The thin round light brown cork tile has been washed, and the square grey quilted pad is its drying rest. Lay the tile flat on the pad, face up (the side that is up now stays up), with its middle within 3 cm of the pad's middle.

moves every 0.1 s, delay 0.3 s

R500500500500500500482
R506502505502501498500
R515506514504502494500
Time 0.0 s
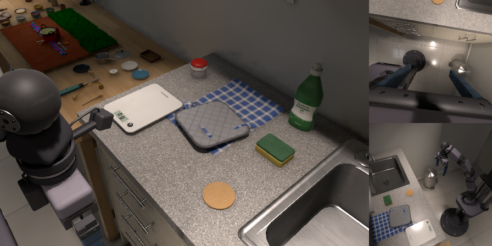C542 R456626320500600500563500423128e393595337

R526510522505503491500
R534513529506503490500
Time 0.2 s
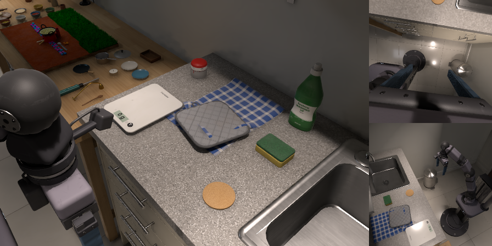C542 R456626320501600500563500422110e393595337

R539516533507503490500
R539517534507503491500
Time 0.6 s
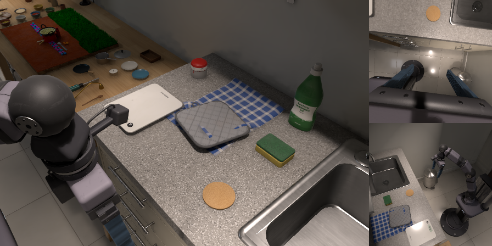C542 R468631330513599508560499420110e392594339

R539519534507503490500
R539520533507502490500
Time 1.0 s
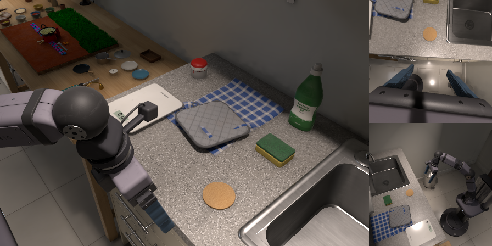C542 R485639345527595516556498417110e393595341

R537524532507503489500
R536525531507503489500
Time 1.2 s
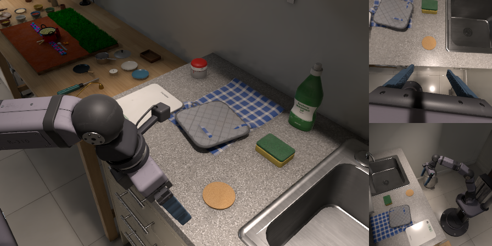C542 R493643352533592520554498416110e395595342

R535525529506503490500
R532525526506503490500
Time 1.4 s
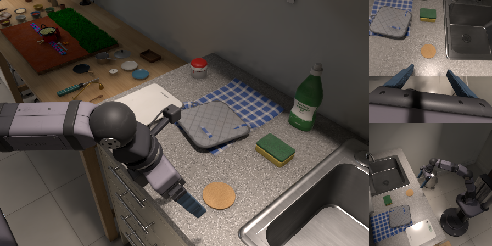C542 R501648359540589523552499415110e397596344

R527523522506503490500
R519517515506503490500
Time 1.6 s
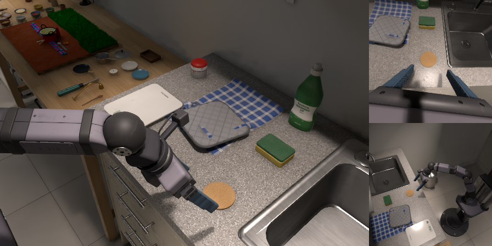C542 R508653365547584526550499414110e398597345

R511511508505502492500
R505504502
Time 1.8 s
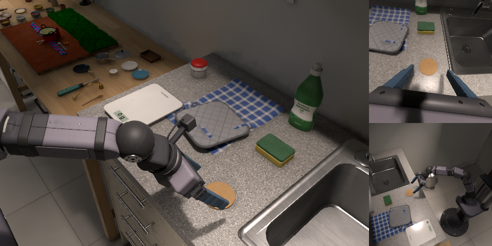C542 R515659371553580529548499412110e401598346

hold
hold
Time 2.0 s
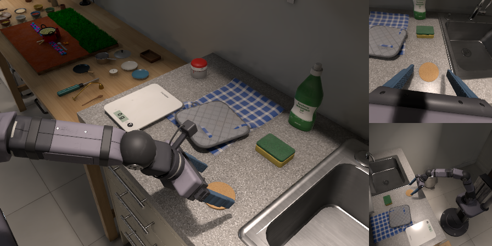C542 R518662374559575531546500411110e401598347

R500502500
R503510502
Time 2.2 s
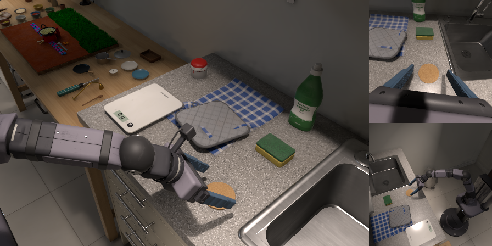C542 R519663374560573532546500411110e401598347

R506518505501501499500
R507522505501501498500
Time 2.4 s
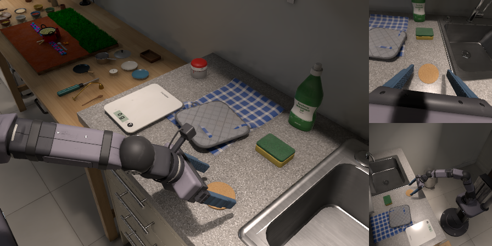C542 R519663374560573532546500411110e401598347

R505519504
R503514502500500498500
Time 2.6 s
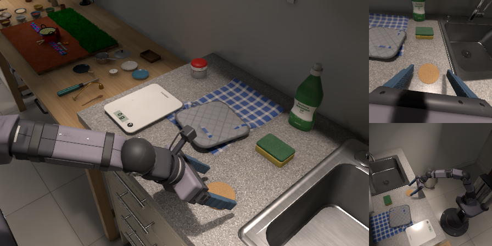C542 R520665374561573532546500411110e402598347

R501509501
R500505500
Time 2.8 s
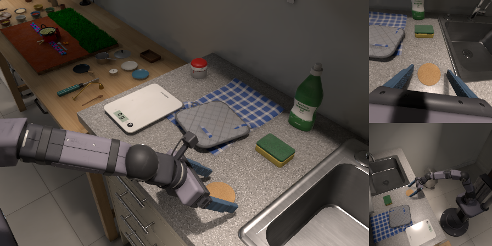C542 R521670375562572532545500411110e403599347

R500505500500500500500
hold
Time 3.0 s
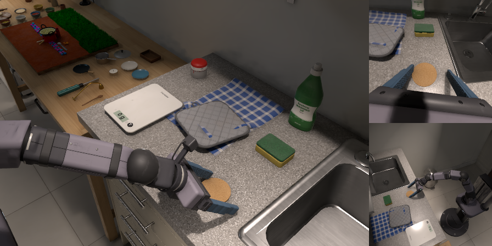C542 R522672376563571532545500411110e404600348

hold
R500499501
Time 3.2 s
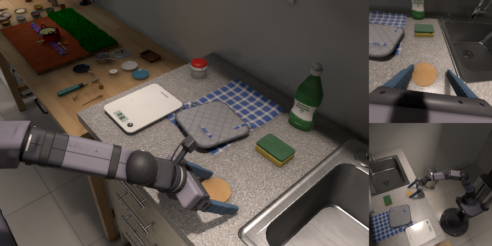C542 R522672376563570532545500411110e404600347

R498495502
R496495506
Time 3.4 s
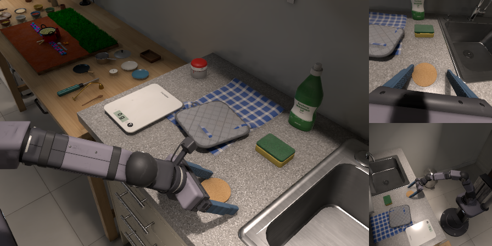C542 R522672376564570533545501411110e404600347

R494500509
R495506508
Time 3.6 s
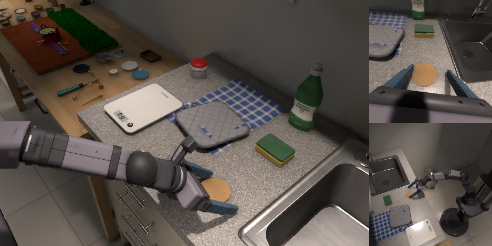C542 R522672376563570533545501411110e404600347

R497508505
hold
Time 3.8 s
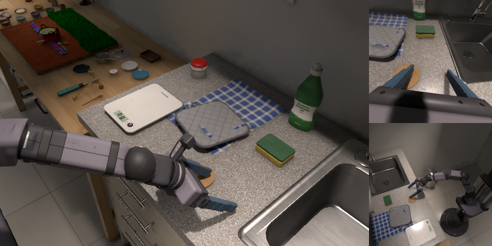C542 R521671378563570532545500411110e403599348

hold
R500505500
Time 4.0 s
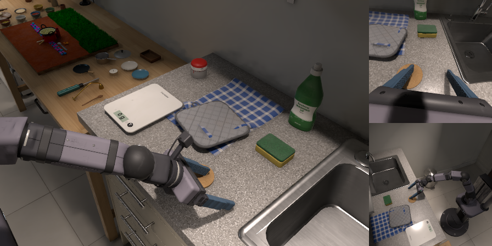C542 R520672379564570532545500411109e403599348

hold
R500504499
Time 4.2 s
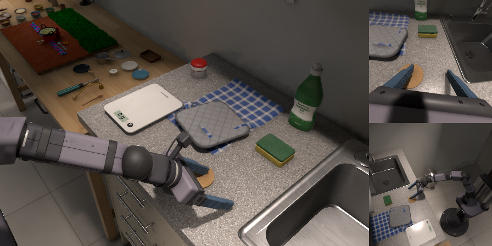C542 R520672380564570532545500411110e402599349

R499498500
R497491503
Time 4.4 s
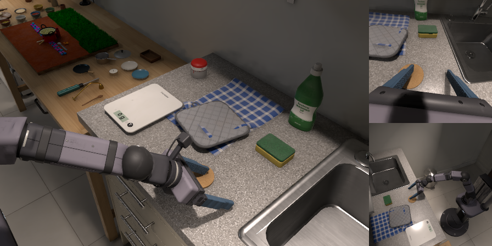C542 R520672380564570533545501411110e402599348

R488487515
R479488526
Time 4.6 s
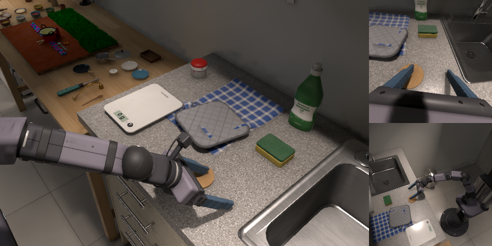C542 R520672380564570533545501411110e402599348

R478495528
R483501522
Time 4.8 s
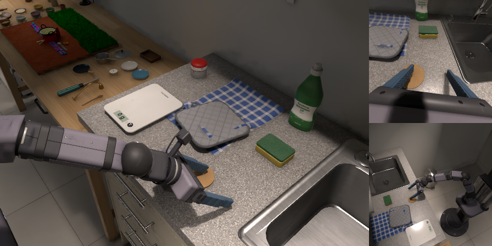C542 R519670381563570532545500411110e401598349

R490503513
hold
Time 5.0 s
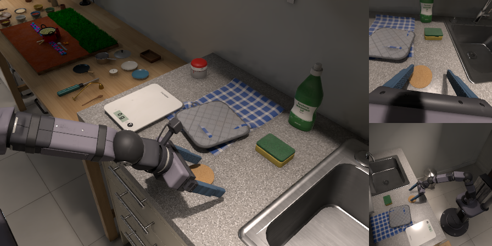C542 R513667387564570532545500411110e397597350

hold
hold
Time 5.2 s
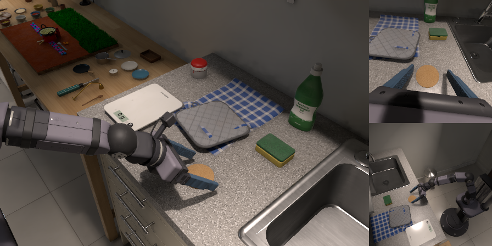C542 R510668391564570532545500411110e395595351

hold
R500507500
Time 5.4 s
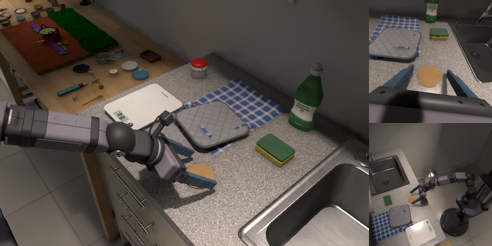C542 R510668392564570532545500411110e394595351

R500513501
R500513501
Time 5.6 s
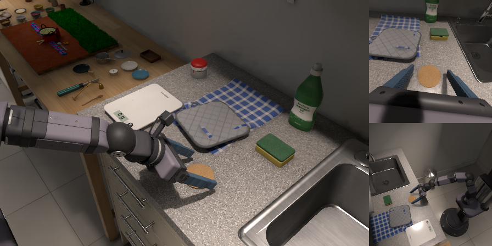C542 R510668392563570532545500411110e394595351

R499508500
hold
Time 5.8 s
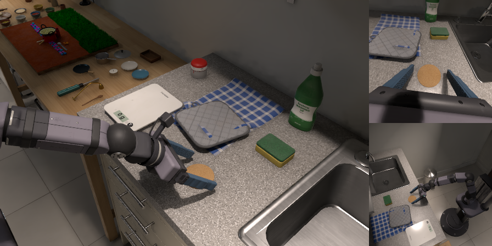C542 R510670392563570532545500411110e395595351

hold
hold
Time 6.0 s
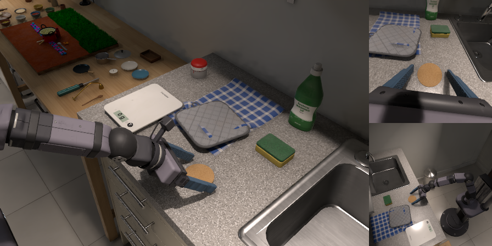C542 R510673392563570532545500411110e395596352

R500500500500500500467
hold
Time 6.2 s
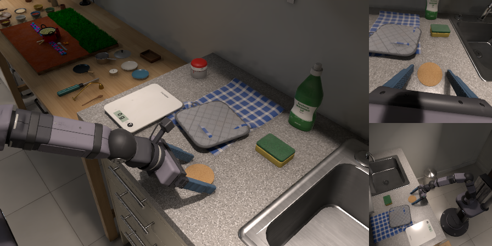C542 R510673392563570532545500411110e396596352

hold
hold
R500497500
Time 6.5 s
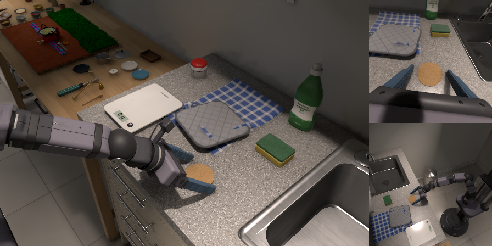C542 R510673392563570532545500411099e395596352

R500492501
R501484502
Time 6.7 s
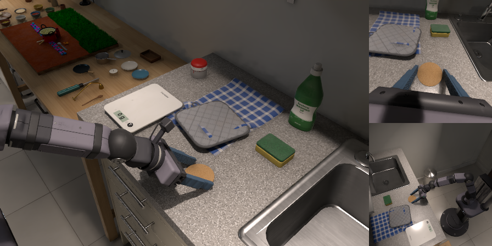C542 R510673392563570532545500411082e395596352

R501477504
R502474506
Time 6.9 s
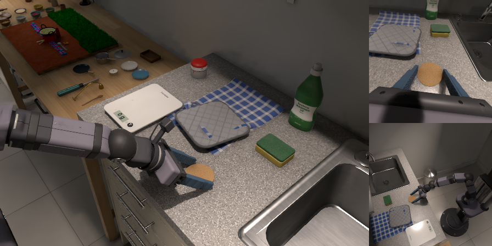C542 R510673392563570532545500411082e395596352

R503476508
R503484508
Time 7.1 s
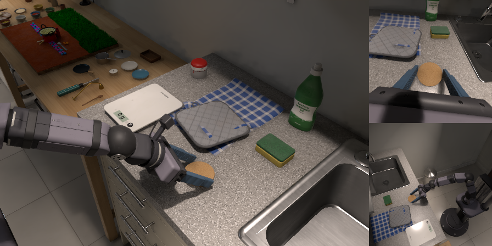C542 R510669392564570532545500411082e395595352

R501493504
hold
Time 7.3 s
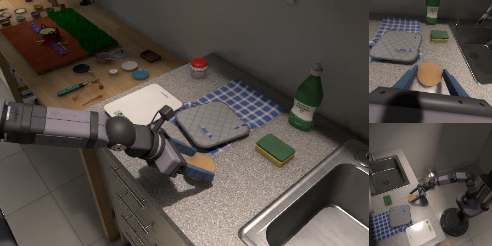C542 R510664393563570532545500411082e394595352

hold
hold
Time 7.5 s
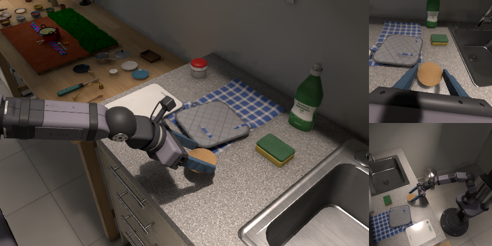C542 R511660395563570532545500411082e394595352

R503500512500500501500
R506499526
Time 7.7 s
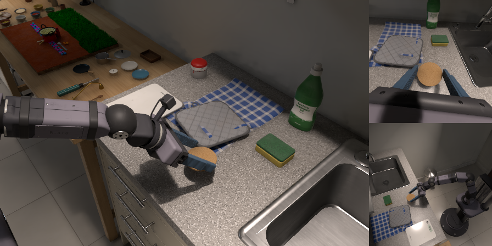C542 R511659395563570532545500411082e394595352

R509500537499500501500
R510500543499500501500
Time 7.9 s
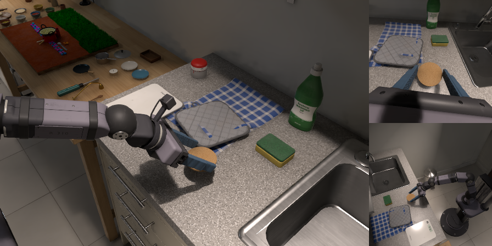C542 R511659395563570532545500411082e394595352

R511500545
R511500546500500501500
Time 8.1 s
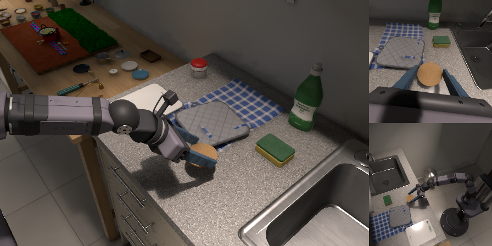C542 R512659400563571532545500411082e396596354

R511501546
R511503546499499501500
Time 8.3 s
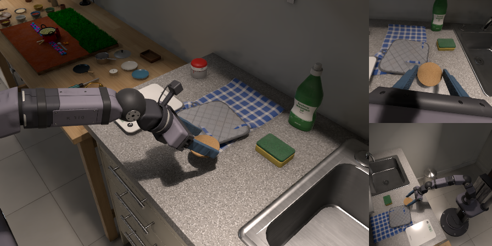C542 R514659410562572531545500411082e400599358

R510506543
R509509537500500500500
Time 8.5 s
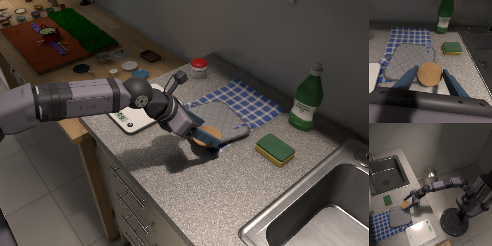C542 R516659419561573531545500411082e405603364

R507511527500500500500
R505513518500500501500
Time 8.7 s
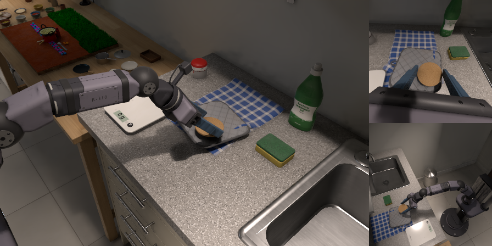C542 R519660429560574530545499411082e410609370

R503511509
R501508503
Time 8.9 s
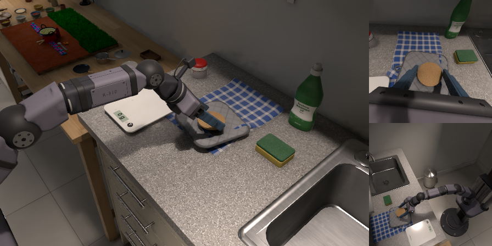C542 R521662438560574530545499411082e414615375

R500503500
hold
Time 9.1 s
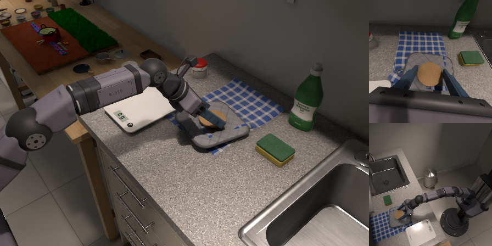C542 R522665442559575530545499411082e417620378

hold
hold
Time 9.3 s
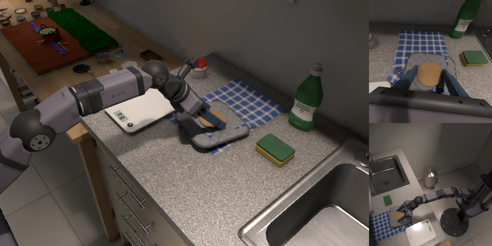C542 R522667443559575530545500411082e417621379

hold
R500501500499500500517
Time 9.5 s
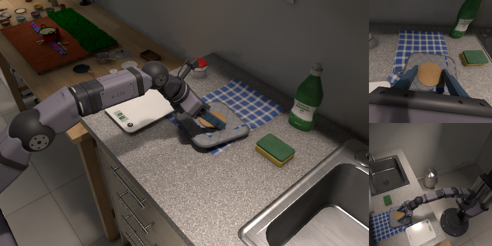C542 R522667442559575530545500411082e417621379

hold
R500500500500500500500
hold
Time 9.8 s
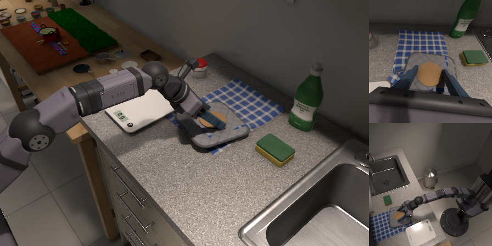C542 R522667442559575530545500411082e417621379

R499496499
R497490498
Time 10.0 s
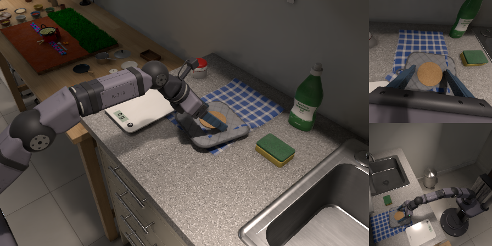C542 R522667442559575529545499411099e417621379

R492481496
R487473492
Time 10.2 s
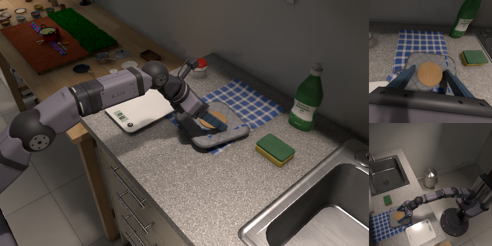C542 R522667442559575530545499411099e417621379

R482468489
R478468486
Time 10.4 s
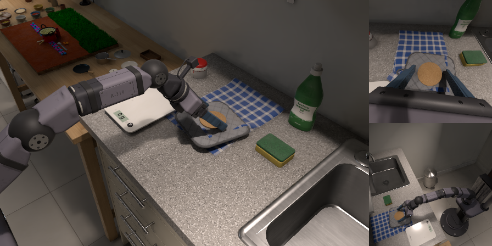C542 R522665442559575530545499411099e417620378

R477472486
R480478487
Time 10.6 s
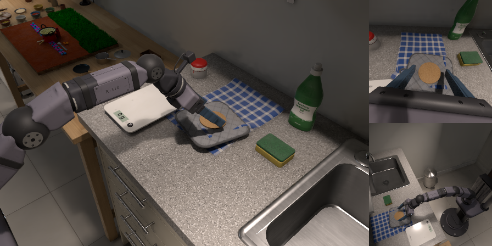C542 R519659440560575530545499411099e414617377

R486486491
R494494496
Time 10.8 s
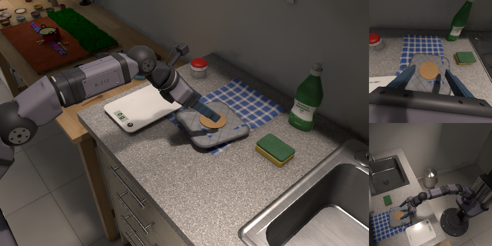C542 R514652438560575530545499411099e410611374

hold
hold
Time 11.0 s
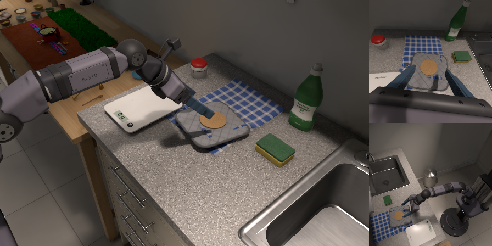C542 R510647435560574530545499411099e405606371

hold
hold
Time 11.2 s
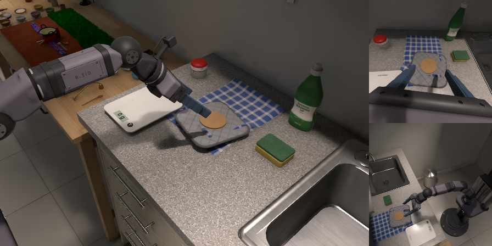C542 R508646434560575530545499411099e404605370

hold
hold
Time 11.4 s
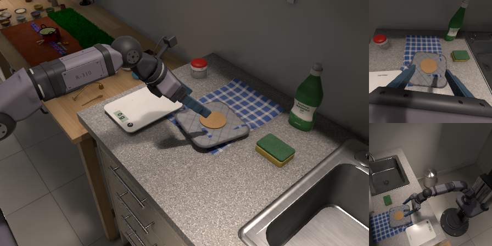C542 R508646434559575530545499411099e404605370

hold
hold
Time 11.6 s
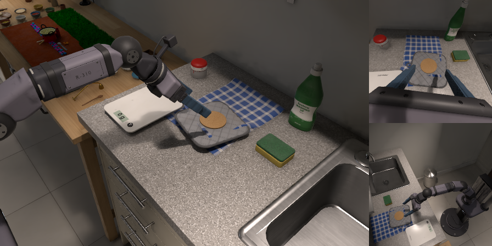C542 R508646434559575530545499411099e404605370

hold
hold
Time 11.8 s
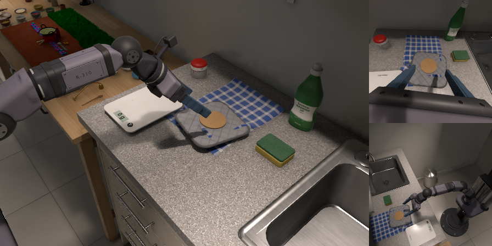C542 R508646434559575530545499411099e404605370

hold
hold
